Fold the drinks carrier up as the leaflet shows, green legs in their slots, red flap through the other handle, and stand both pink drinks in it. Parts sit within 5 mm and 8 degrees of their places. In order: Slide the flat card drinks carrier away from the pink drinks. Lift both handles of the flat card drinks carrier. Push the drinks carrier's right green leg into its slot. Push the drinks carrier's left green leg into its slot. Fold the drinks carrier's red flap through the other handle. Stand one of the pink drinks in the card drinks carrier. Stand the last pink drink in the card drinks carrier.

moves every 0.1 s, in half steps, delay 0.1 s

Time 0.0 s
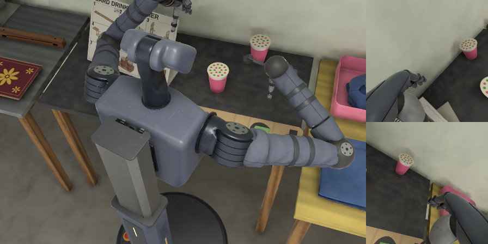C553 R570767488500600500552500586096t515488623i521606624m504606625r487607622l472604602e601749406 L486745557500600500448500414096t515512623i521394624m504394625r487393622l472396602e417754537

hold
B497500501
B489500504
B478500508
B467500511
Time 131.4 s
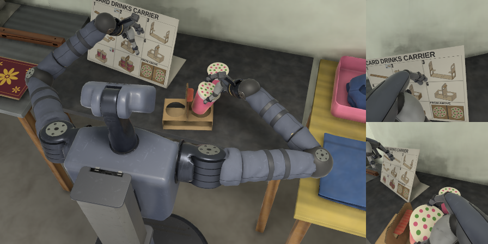C553 R508778494433574504506500600073t515502624i524589626m506592625r490543556l478542551e585755402 L443763548534594498495500400096t515512623i524394624m506394625r490460566l478461560e359752492

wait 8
Rt501523499
hold
hold
hold
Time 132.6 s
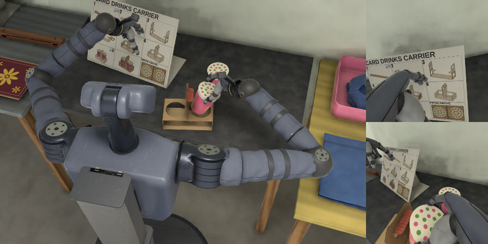C553 R508778494433574504506500600073t514502624i523589625m506592625r490543556l478542551e585755402 L443763548534594498495500400096t515512623i524394624m506394625r490460566l478461560e359752492

hold
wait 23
R496492499498500488500
R492484497499500478500
R490480499500500474500
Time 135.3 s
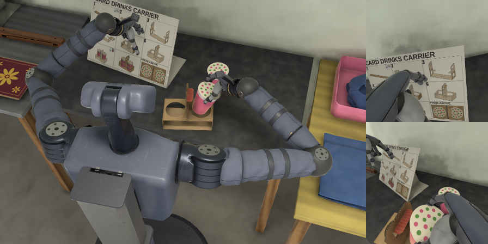C553 R508778493436577504506500600073t514503624i523589625m506592625r490543556l478542551e585755403 L443763548534594498495500400096t515512623i524394624m506394625r490460566l478461560e359752492

R490482499498500474500
R494488499500500484500
Rt503523499
hold
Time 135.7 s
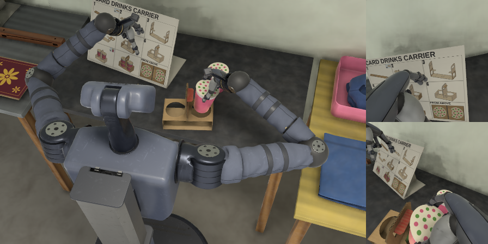C553 R506775493450586504507499600073t514503624i523589625m506592625r490543556l478542551e584754410 L443763548534594498495500400096t515512623i524394624m506394625r490460566l478461560e359752492

R500498498500500500500
hold
hold
hold
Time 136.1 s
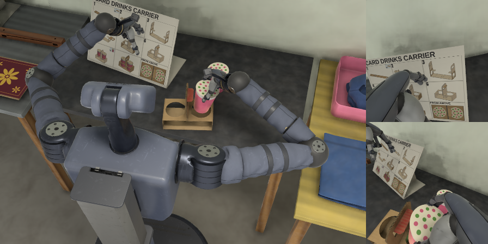C553 R506775493450586504507499600073t515503624i523589625m506592625r490543556l478542551e584754410 L443763548534594498495500400096t515512623i524394624m506394625r490460566l478461560e359752492

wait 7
Rt500523499
hold
hold
hold
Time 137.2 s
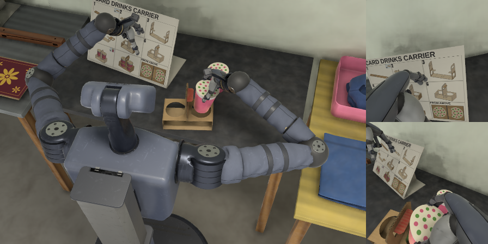C553 R506775493450586504507499600073t514503624i523589625m506592625r490543556l478542551e584754410 L443763548534594498495500400096t515512623i524394624m506394625r490460566l478461560e359752492

hold
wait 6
R504516501505500503500
R506536501507500507500
R502544498505500507500
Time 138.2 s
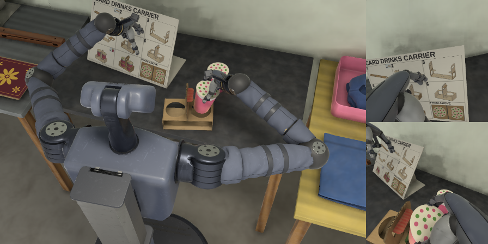C553 R507776494449586505507498600073t514503624i523589625m506592625r490543556l478542551e584755409 L443763548534594498495500400096t515512623i524394624m506394625r490460566l478461560e359752492

R495542497503502506500t503523500
R490538499500502500500e498508500
R486534502499500496500
R484526502501500490500
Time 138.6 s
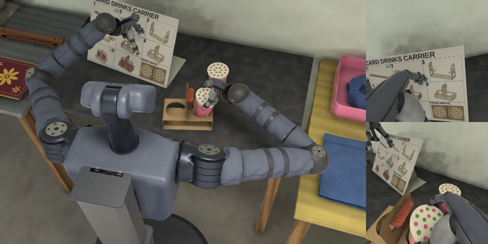C553 R506787494447584507507496600073t514503625i523589625m506592625r490543556l478542551e584757406 L443763548534594498495500400096t515512623i524394624m506394625r490460566l478461560e359752492

R484522500500500482500
R482516500499500476500
R482514500498500474500
R484512500499500476500
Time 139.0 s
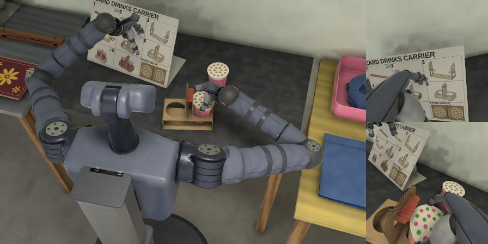C553 R503792494457590506507496600073t515503625i523589625m506592625r490543556l478542551e582761412 L443763548534594498495500400096t515512623i524394624m506394625r490460566l478461560e359752492

R488512502499500480500
R494506501500500488500t500523499m501487499
hold
hold
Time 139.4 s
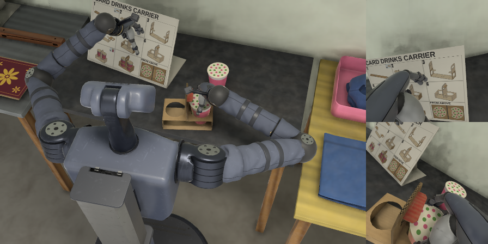C553 R501795494470595506506496600073t515503625i523589625m506592625r490543556l478542551e579763420 L443763548534594498495500400096t515512623i524394624m506394625r490460566l478461560e359752492

hold
R500500500
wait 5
Rt498523499
hold
hold
hold
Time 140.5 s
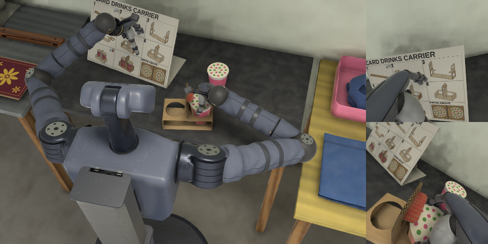C553 R501795494470595506506496600073t515503625i523589625m506592625r490543556l478542551e579763420 L443763548534594498495500400096t515512623i524394624m506394625r490460566l478461560e359752492

hold
R500500500500500500500
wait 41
Rt500522499i499490501
hold
hold
hold
hold
hold
hold
hold
hold
hold
hold
hold
hold
hold
Rt501522499
hold
hold
hold
